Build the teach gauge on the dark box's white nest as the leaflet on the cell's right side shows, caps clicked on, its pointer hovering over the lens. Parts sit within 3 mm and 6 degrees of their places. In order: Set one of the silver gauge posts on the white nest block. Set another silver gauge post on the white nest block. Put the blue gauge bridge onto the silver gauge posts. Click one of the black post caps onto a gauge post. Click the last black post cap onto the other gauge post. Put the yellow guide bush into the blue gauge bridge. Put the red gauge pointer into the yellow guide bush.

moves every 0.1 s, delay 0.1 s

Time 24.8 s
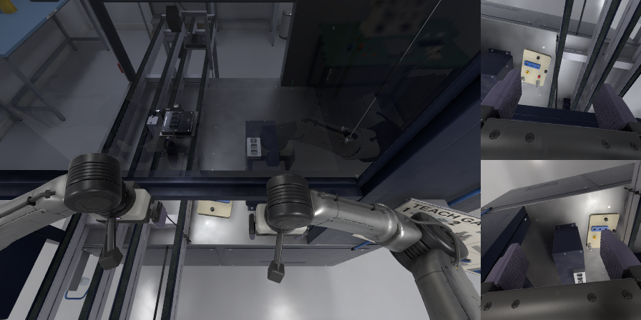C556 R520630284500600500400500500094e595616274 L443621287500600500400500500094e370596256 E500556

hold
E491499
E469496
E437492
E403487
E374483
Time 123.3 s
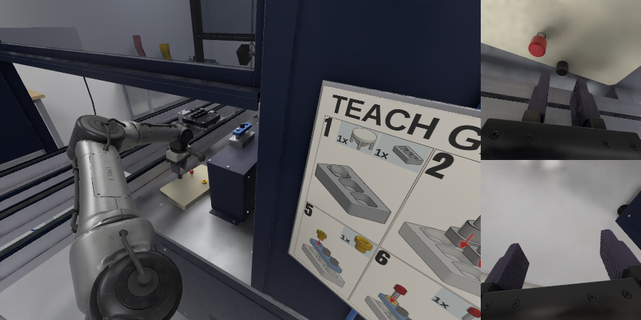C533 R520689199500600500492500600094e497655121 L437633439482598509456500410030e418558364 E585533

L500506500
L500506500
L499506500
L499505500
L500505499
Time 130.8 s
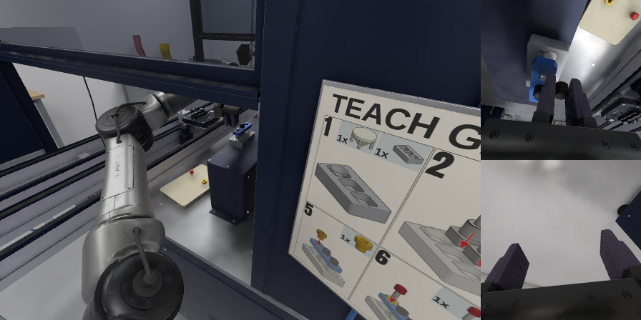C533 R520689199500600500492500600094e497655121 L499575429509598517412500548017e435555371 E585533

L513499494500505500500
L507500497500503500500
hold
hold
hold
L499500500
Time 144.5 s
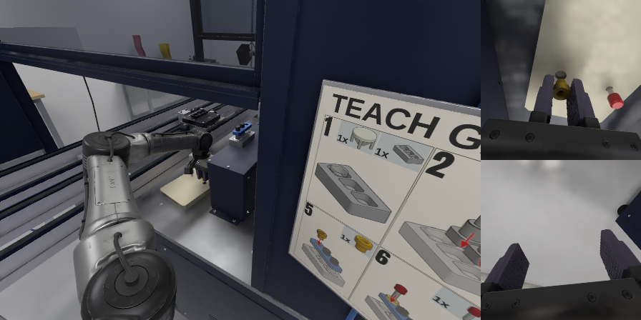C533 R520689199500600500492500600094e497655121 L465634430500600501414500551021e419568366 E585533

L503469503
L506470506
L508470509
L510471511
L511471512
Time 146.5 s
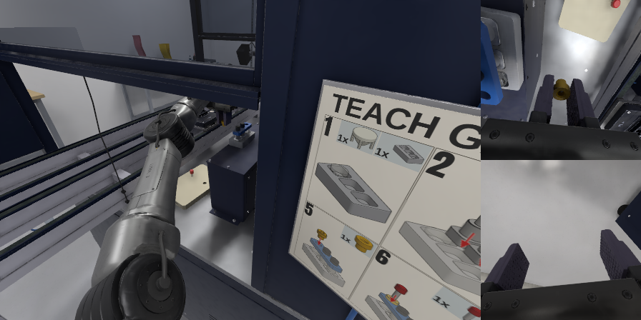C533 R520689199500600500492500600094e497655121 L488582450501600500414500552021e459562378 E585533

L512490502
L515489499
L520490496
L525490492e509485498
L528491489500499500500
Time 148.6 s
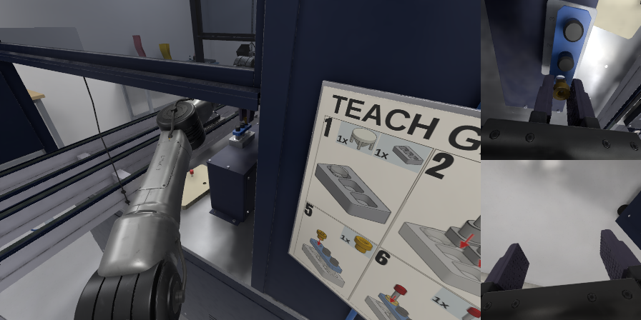C533 R520689199500600500492500600094e497655121 L509577442500600500414500551021e466555377 E585533

hold
hold
L499500500
L499501500
hold
L500502500
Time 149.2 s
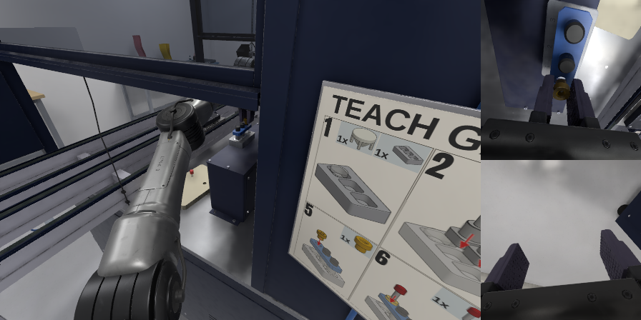C533 R520689199500600500492500600094e497655121 L509578442500600500414500551021e465556377 E585533

hold
L500502500
hold
L500502500
hold
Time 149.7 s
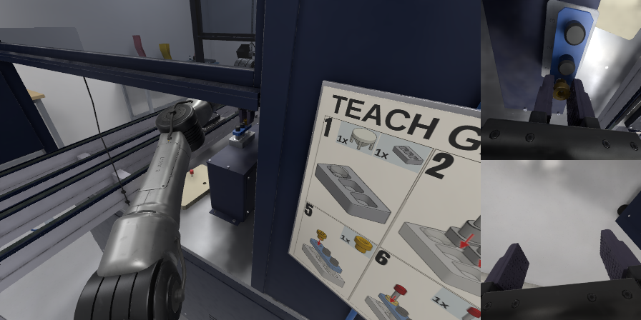C533 R520689199500600500492500600094e497655121 L509579442500600500414500551021e465556377 E585533

L500502500
hold
L499503500
hold
L500502500
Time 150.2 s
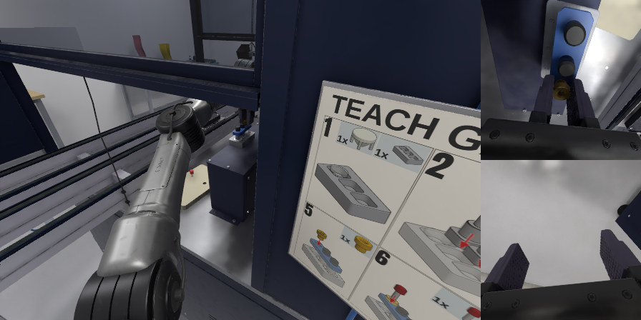C533 R520689199500600500492500600094e497655121 L509580442500600500414500551021e465557378 E585533

L500502500
L500502500
L500502500
L500502500
L500502500
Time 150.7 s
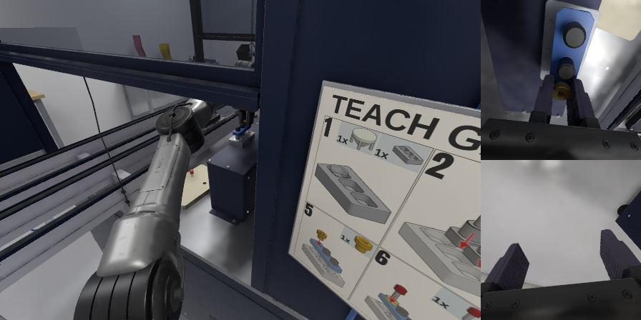C533 R520689199500600500492500600094e497655121 L509581442500600500414500551021e464558378 E585533

L500501500
L501501500
L501502500
hold
hold
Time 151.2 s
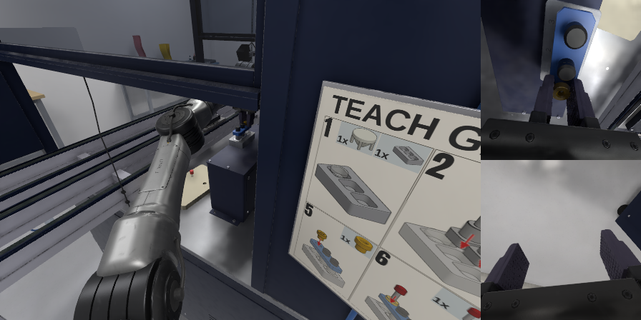C533 R520689199500600500492500600094e497655121 L509581442500600500414500551021e464559378 E585533

L500500500
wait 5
L500500500500500500516
hold
hold
hold
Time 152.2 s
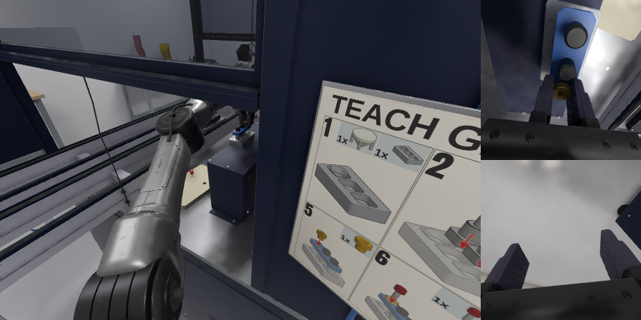C533 R520689199500600500492500600094e497655121 L509581442500600500414500551021e464558378 E585533

hold
hold
hold
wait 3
L500495500
L499490500
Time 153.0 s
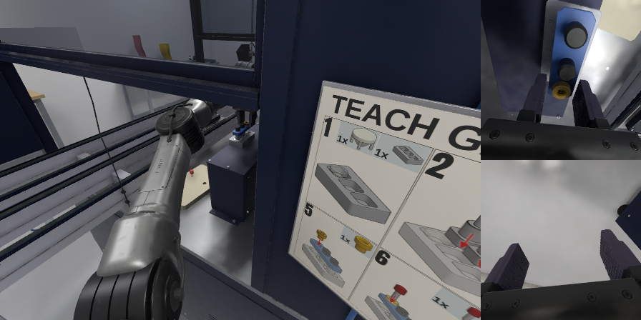C533 R520689199500600500492500600094e497655121 L509580442500600500414500551037e465558378 E585533

L498488501
L494491503
L484494509
L474498514
L469503515
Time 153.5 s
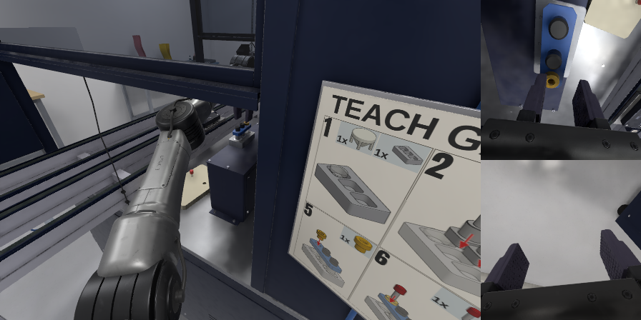C533 R520689199500600500492500600094e497655121 L503576445500600500414500551037e465554377 E585533

L469506512500501500500
L470509508
L472510506500500500500e483509500
L475512503e481507501
L477511502e480505499
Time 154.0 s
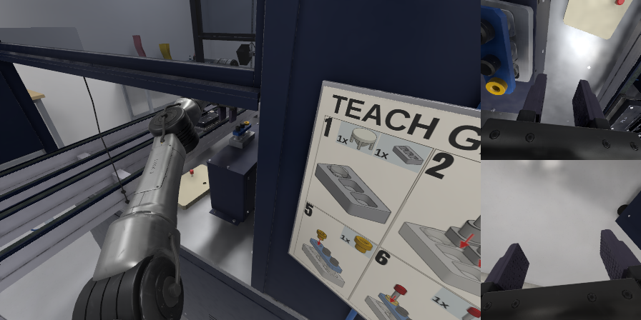C533 R520689199500600500492500600094e497655121 L488581450501600500414501551037e458558377 E585533

L479513500e477505498
L477515498
L475518496
L475521494
L475522493
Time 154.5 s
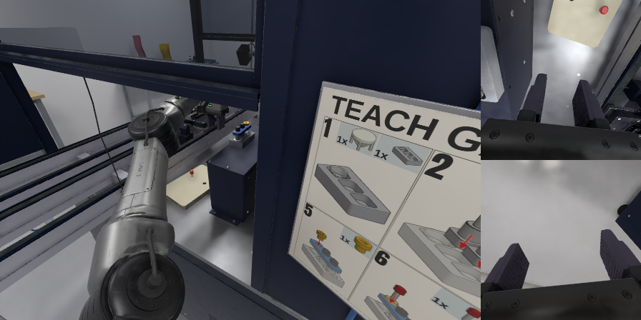C533 R520689199500600500492500600094e497655121 L476589448501600500414501552037e444561375 E585533

L476524493
L477525493
L478525493
L479525494
L481525495
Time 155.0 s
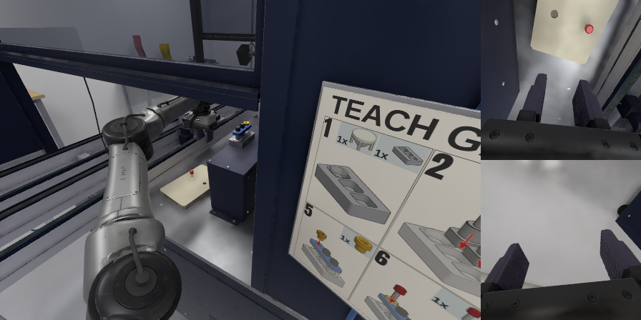C533 R520689199500600500492500600094e497655121 L464602445501600500414500551037e430562371 E585533

L482525495
L483525496
L484525496
L486526497
L486527498
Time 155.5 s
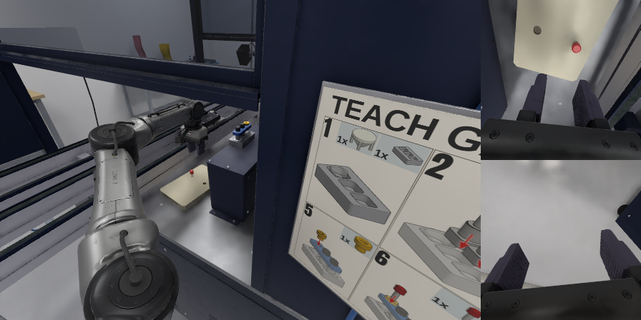C533 R520689199500600500492500600094e497655121 L456616443501600500414501551037e423566368 E585533

L487529498
L488527498
L490524498
L493519499
L495514500
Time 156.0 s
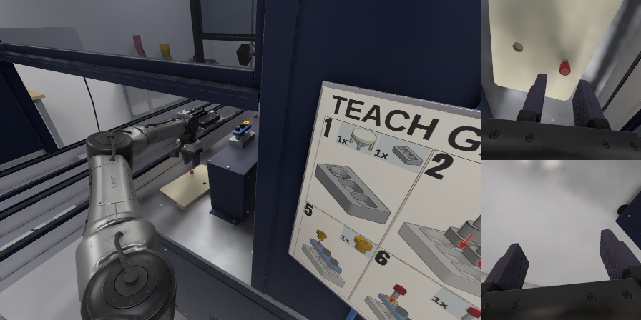C533 R520689199500600500492500600094e497655121 L450629442501600500414501552037e421570367 E585533

L497508500
L499504500
L500501500
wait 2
L500501500
L500503500
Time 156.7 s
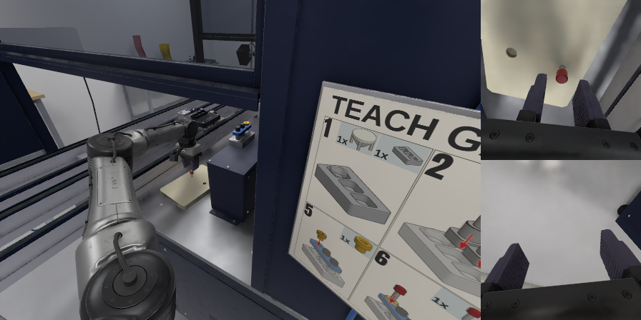C533 R520689199500600500492500600094e497655121 L450631442501600500414501551037e421571367 E585533

L499506500
L499508500
L499510500
L499511500
L499511501
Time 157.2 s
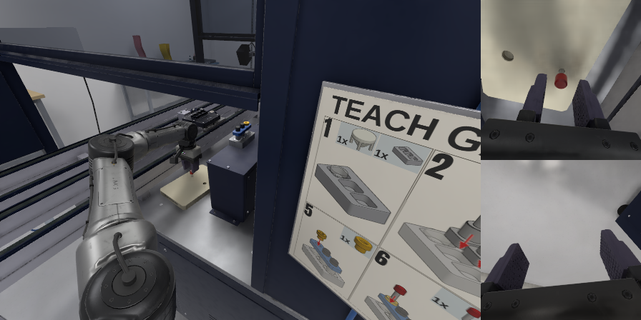C533 R520689199500600500492500600094e497655121 L449635442501600500414501551037e421572367 E585533

L499509501
L500507500
L500505500
hold
hold
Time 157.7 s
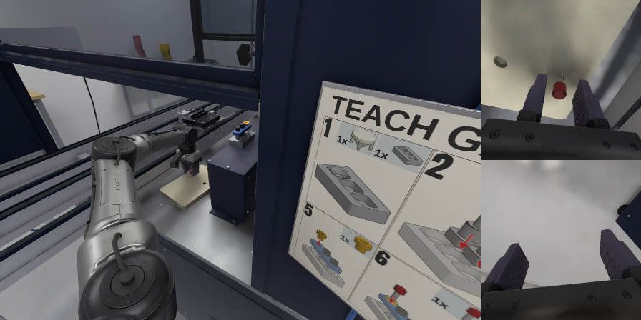C533 R520689199500600500492500600094e497655121 L449639442501600500414501551037e422574368 E585533

hold
L500500500500500501463
hold
L500500500
hold
hold
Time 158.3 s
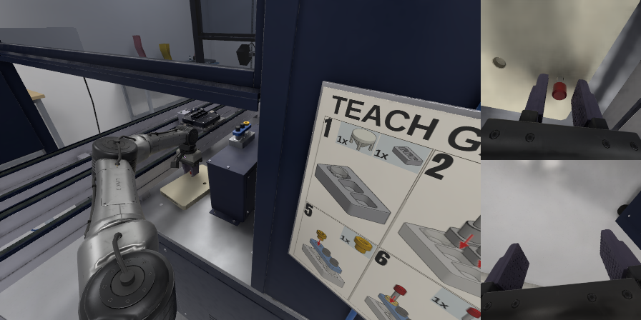C533 R520689199500600500492500600094e497655121 L449639442500600500414500551024e422573368 E585533

hold
hold
hold
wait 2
L500496500
L500491500
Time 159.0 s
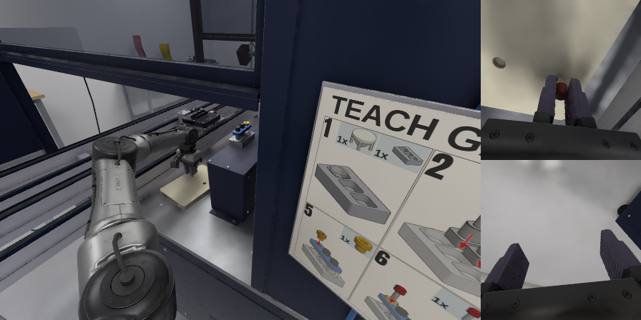C533 R520689199500600500492500600094e497655121 L449638442500600500414500551015e422573368 E585533

L500484500
L500480500
L500475500
L501471500
L504470501
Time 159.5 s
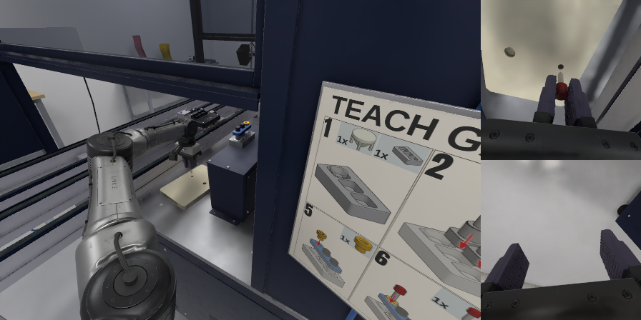C533 R520689199500600500492500600094e497655121 L449627442500600500414500552015e420569367 E585533

L508470501500500499500
L512471501
L515471500
L518472501
L520473501
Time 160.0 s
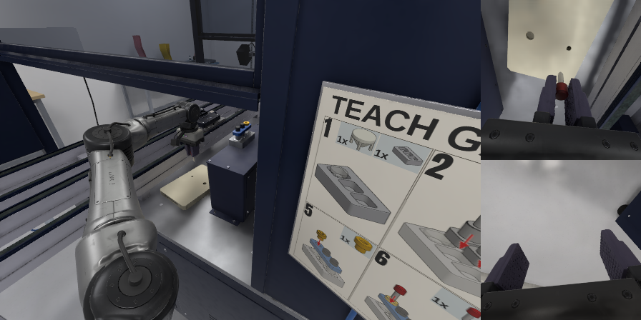C533 R520689199500600500492500600094e497655121 L455612443501600500414500552015e423564368 E585533

L521473502
L521474502
L520474502
L520475502
L520475503
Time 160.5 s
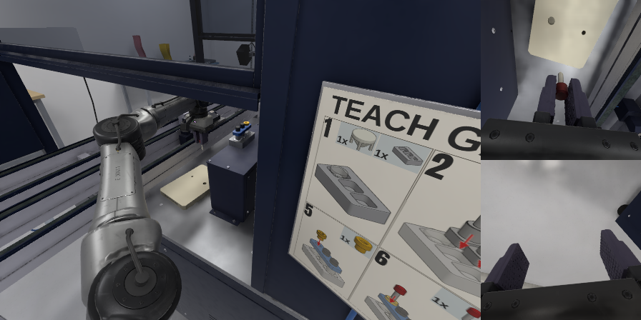C533 R520689199500600500492500600094e497655121 L466598444501600500414500551015e430560371 E585533

L521475504
L521474505501500500500
L522474506
L523475506
L524477506
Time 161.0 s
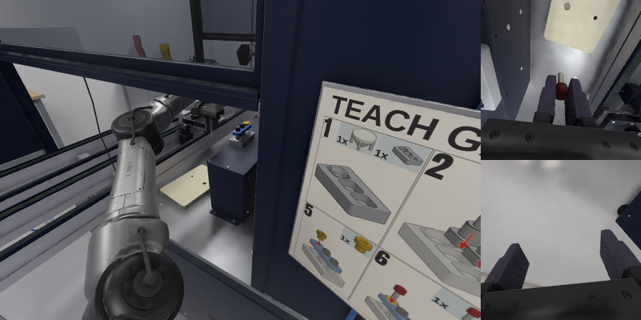C533 R520689199500600500492500600094e497655121 L477585446501600501414500551015e442558374 E585533

L523479505e530491505
L521481503e527487503
L515488502
L507495501
hold
